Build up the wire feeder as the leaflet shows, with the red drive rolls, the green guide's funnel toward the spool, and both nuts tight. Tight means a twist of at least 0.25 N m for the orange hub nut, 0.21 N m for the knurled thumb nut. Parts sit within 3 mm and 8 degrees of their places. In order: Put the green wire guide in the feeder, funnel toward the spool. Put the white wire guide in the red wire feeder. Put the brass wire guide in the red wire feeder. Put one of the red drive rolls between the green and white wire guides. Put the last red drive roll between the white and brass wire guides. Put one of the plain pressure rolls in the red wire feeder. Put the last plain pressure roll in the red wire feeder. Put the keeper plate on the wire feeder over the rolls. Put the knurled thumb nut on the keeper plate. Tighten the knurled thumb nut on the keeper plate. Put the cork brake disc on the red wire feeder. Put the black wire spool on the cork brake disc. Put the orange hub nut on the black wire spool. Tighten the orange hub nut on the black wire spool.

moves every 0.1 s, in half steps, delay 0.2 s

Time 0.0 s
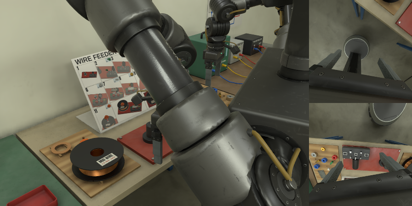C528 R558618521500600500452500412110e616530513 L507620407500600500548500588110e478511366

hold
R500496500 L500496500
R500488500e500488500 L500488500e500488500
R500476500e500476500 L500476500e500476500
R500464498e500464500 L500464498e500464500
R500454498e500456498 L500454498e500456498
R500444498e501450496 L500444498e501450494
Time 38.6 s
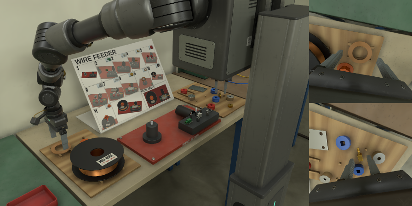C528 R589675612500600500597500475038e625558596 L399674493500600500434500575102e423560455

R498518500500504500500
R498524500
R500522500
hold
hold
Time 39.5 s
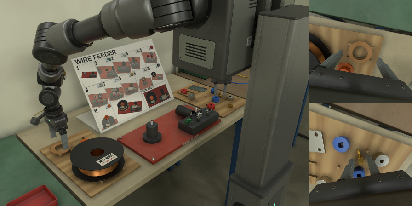C528 R589680612500600500596500473038e623561596 L399673493500600500434500575102e423560455

hold
hold
hold
hold
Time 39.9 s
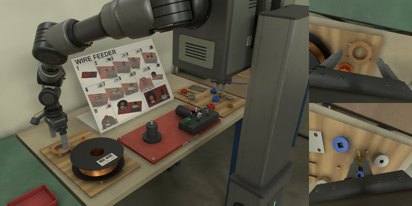C528 R589680612501600500596499473013e623561596 L399674493500600500434500575102e423560455

hold
R498490498
R497476496
R497454490500502500500e521466505
R491436479500506500500e525456507
R483424462500510500500
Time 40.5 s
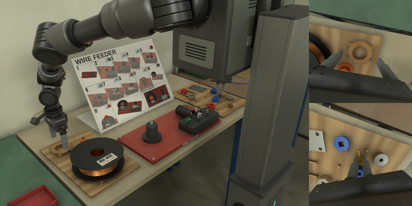C528 R588675611500600500596500473013e625558596 L399674493500600500434500575102e423560455

R476424447500514500500
R468440430500518500500
R462460414498522500500
R454482399498524500500
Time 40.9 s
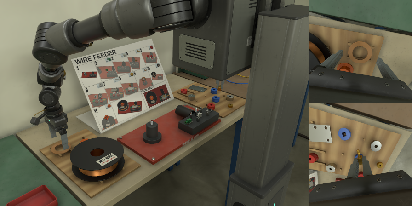C528 R584661601500600501593500464013e630551597 L399673493500600500434500575102e423560455

R450494390498528500500e455522508
R447502380500530498500
R449502380500530498500
R454500389498528500500
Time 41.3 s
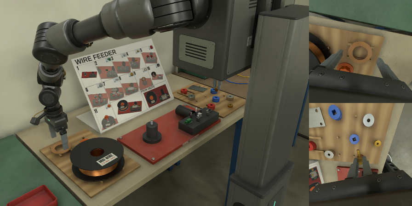C528 R574658579500600500585500447013e622555598 L399673493500600500434500575102e423560455

R463500406498524500500
R471500419500520500500
R475504435500516500500
R480518454500512500500e450528491
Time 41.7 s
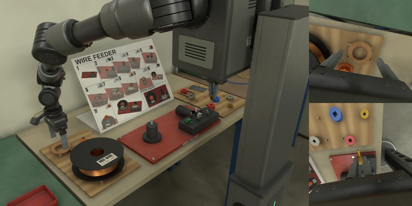C528 R567658559500600500574500433013e607564598 L399673493500600500434500575102e423560455

R486534470498508500500e468528486
R492534487500504500500
R498526498
R502514502
